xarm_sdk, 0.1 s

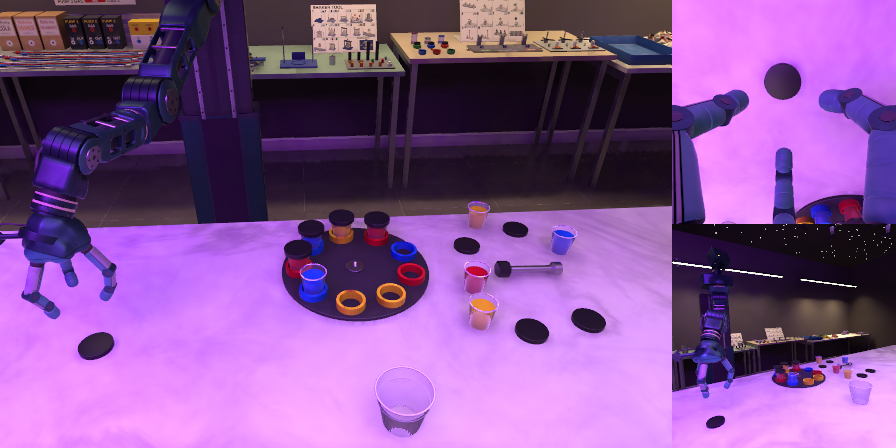R 686 -190 125, 0 0 -100, -83 55 0, 72, tips 0 -45 152, 38 22 152, -39 22 153. Base. Camera 1371 156 671, -83 11 -54, 13 99 0
arm.set_servo_cartesian([686.0, -190.0, 125.2, -180.0, 0.0, -123.6])
arm.set_gripper_position(416)
arm.move_thumb(0.0, -44.6, 152.0)
arm.move_index(38.3, 22.1, 152.4)
arm.move_middle(-38.5, 22.2, 152.5)
base.move(0.0, 0.0, 0.0)

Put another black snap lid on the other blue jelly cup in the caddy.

arm.set_servo_cartesian([686.1, -190.1, 104.1, -179.9, 0.0, -123.6])
arm.set_gripper_position(419)
arm.move_index(38.2, 22.0, 153.1)
arm.move_middle(-38.2, 22.2, 152.5)
base.move(0.2, 0.0, 0.0)
